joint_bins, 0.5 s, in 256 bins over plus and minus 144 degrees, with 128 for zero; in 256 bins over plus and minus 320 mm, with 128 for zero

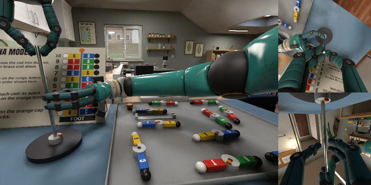R joints 74 31 -54 51 -24 77 -10, 530 41 125, -30 95 1, -95 -30 0, 16, tips 0 -17 145, 12 17 147, -12 16 147. L joints 126 43 -90 76 -66 89 155, 534 50 241, 1 1 -100, -13 99 1, 2, tips 0 9 146, 12 -12 147, -12 -7 147. Torso joints 447. Base. Head -24 15. Camera 191 -38 217, 88 -39 -26, -40 -91 0

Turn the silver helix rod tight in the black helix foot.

128 128 128 128 128 128 128 34 128 128 128 128 128 128 128 128 128 125 127 133 127 125 131 89 0 128 119 122 128 137 124 128 135 124 128 128 128 128 128 128
